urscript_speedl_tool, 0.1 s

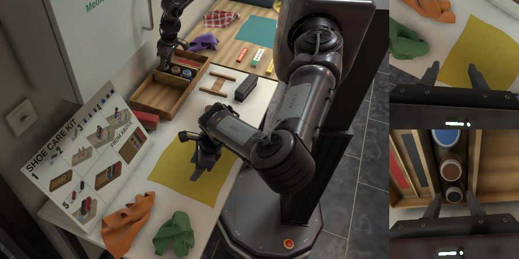R -129 937 1247, -16 98 7, -41 0 -91, 50. L 0 887 634, -34 94 0, 2 0 100, 59. Base. Camera 1781, 0 74 67, 100 0 0

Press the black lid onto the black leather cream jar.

speedl(in_tool([0.096, 0.040, -0.078, -0.03, 0.00, -0.17]), a=5) # right
rq_move(130) # right
speedl(in_tool([0.000, 0.000, 0.000, 0.00, 0.00, 0.00]), a=5) # left
rq_move(118) # left
set_base([0.000, 0.000, 0.00])
